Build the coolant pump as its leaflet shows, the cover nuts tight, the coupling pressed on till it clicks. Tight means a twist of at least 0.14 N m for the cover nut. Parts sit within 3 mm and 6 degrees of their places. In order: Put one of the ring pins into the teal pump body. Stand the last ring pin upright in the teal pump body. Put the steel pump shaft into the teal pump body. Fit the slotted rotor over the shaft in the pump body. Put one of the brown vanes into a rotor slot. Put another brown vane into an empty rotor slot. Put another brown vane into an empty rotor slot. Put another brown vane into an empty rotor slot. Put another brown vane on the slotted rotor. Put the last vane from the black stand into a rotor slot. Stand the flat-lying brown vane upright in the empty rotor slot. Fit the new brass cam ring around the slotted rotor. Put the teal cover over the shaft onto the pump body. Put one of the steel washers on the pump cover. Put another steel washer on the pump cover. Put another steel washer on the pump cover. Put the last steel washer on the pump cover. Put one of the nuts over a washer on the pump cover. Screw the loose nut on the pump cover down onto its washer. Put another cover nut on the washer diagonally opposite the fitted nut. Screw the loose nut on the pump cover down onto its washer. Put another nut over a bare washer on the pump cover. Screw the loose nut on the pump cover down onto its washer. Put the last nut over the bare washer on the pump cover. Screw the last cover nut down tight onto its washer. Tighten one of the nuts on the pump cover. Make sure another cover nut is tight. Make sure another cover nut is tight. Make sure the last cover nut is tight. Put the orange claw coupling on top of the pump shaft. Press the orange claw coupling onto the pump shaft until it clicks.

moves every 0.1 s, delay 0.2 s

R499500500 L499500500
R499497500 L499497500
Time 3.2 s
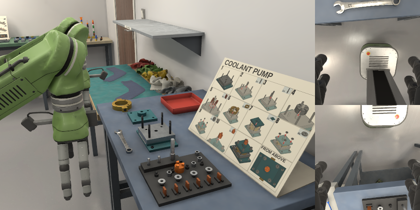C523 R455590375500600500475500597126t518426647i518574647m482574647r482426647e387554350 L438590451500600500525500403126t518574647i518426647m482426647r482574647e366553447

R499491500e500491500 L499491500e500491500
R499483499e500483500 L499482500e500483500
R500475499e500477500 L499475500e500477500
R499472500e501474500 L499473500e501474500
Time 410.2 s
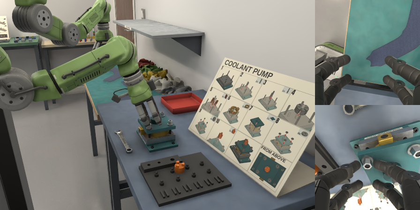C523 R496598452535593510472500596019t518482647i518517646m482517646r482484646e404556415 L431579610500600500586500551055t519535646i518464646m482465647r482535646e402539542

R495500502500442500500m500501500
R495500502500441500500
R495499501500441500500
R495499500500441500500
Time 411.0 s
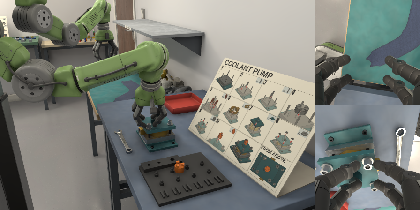C523 R491598455486593535407500462019t518482647i518517646m482518647r482482647e424549419 L431579610500600500586500551055t519535646i518464646m482465647r482535646e402539542

R496499495500441500500
R496499495500441500500
R497499495500441500500
R498500494500442500500
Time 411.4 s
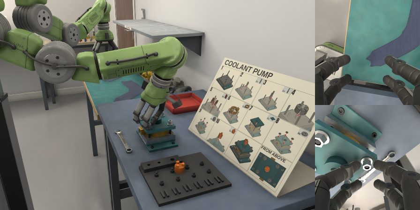C523 R489598452465593513466500406019t518482647i518517646m482518647r482482647e437537424 L431579610500600500586500551055t519535646i518464646m482465647r482535646e402539542

R500500494500441500500e507475516
R500499494500445500500e501478514
R499499496500465500500e498487508
R499500498500487500500
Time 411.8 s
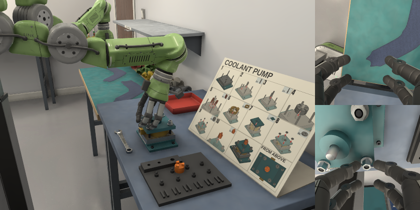C523 R489598450467593483546500411019t518482647i518517646m482518647r482482647e440527430 L431579610500600500586500551055t519535646i518464646m482465647r482535646e402539542

hold
hold
Rt500504500i500498500m500497500r500503500
R499499499500503500500t500506500i500495500m500495500r500505500
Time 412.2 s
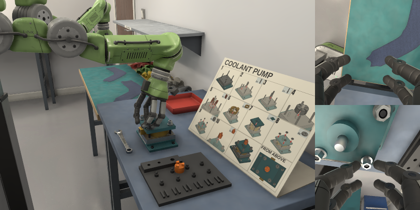C523 R489598449469593479556500417019t518482647i518517646m482518646r482482647e439526431 L431579610500600500586500551055t519535646i518464646m482465647r482535646e402539542

R498499499500508500500t500506500r500505500
R498500500500515500500t500501500i500498500m500498500r500502500
R498500501500525500500t500505497i500495497m500494497r500506497
R498500501501535500500t500508496i500491496m500490496r500510496
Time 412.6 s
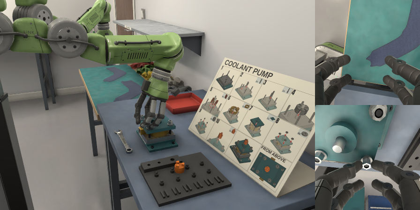C523 R489598450467593482546500411011t518486647i518513647m482514647r482487647e440527430 L431579610500600500586500551055t519535646i518464646m482465647r482535646e402539542

R499500502501546499500t500509496i500488495m500489495r500511495
R500500503500554499500t500513495i500484493m500487494r500514494
R500499503500557500500t500515493i500481491m500487493r500514493
R501499503500558500500t501516493m500487493r500514493
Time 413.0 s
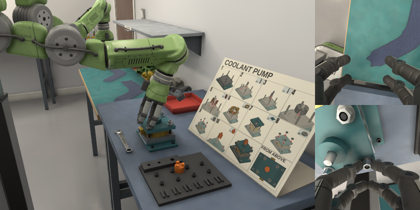C523 R489598452463593505486500401008t518488646i518512645m482506643r482494643e438533425 L431579610500600500586500551055t519535646i518464646m482465647r482535646e402539542

R502500502500558500500t501515494i500482492m500488495r500512494
R503500502501558500500t501514494
R504500501501558500500t500513494i500483493m500489495r500510495
R504500500500559500500t500511495i500485494m500491496r500509496
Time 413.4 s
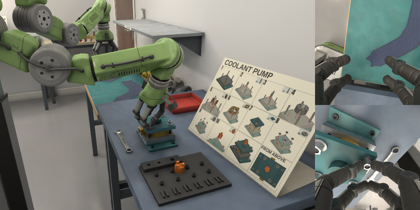C523 R490598454479593531418500443008t518489646i518512645m482506643r482495643e428545420 L431579610500600500586500551055t519535646i518464646m482465647r482535646e402539542

R504500499500558500500t500510496i500486494m500493497r500507497
R504500498500558499500t500509496i500487494m500494497r500506497
R504500497500559499500t500508497i500488496m500495498r500505498
R504500497500559500500i500489496m500496498
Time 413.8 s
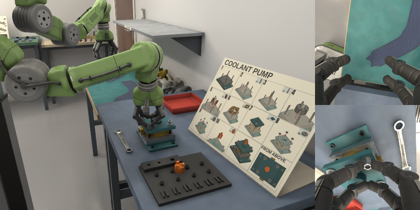C523 R493598455509593536403500523008t518489646i518513646m482506643r482494644e413552417 L431579610500600500586500551055t519535646i518464646m482465647r482535646e402539542

R503500496501558500500t500507497r500504498
R503500495501558500500i500489496m500496499
R502501494500558500500t500506497i500490496m500497499r500503499
R501500494500558500500
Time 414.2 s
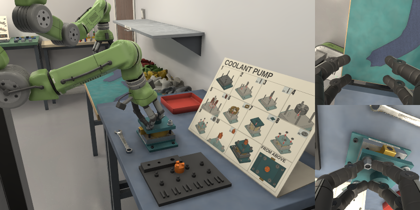C523 R495598453532593518452500588008t518489646i518513646m482507644r482494644e404555415 L431579610500600500586500551055t519535646i518464646m482465647r482535646e402539542

R500500494500559499500t500505498i500490496
R500500494500558499500t500506498i500489496
R498500494500558500500i500488495m500496498r500505498
R497501494500559500500
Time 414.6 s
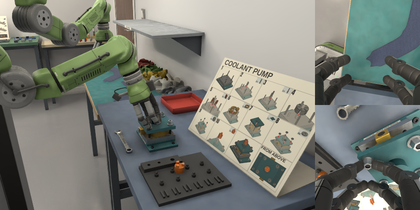C523 R495598450536593488532500595009t518488646i518513646m482507644r482494644e409555418 L431579610500600500586500551055t519535646i518464646m482465647r482535646e402539542

R497501495500559500500
R496500496500559500500i500490496r500504498e533486522
R495500497501559501500
R495500497501555501500
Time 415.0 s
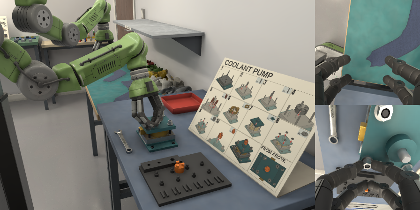C523 R493598448515592465592500539008t518488647i518512645m482507644r482494644e421552427 L431579610500600500586500551055t519535646i518464646m482465647r482535646e402539542

R497500498500535500500
R499500498500514500500
R499500498
hold
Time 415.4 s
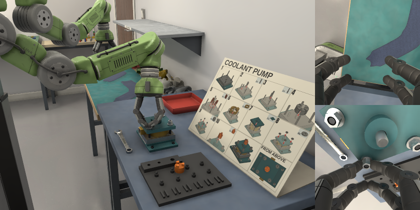C523 R492598448496593462599499488009t518487647i518511645m482507644r482494644e429548431 L431579610500600500586500551055t519535646i518464646m482465647r482535646e402539542

Rt501509496i500492497
hold
hold
hold
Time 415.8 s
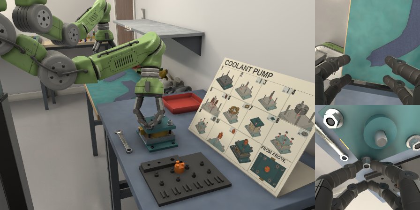C523 R492598448496593463599500487008t519487647i518511645m482507644r482494644e429548431 L431579610500600500586500551055t519535646i518464646m482465647r482535646e402539542

Rt500510496i500490496m500494498r500506497
Rm500495498r500505498
R500500498500499500500t500504499i500496499m500498499r500502499
R500500498500498500500t500499500i500501500m500501500r500499500
R500500498500494500500t500499500r500499500
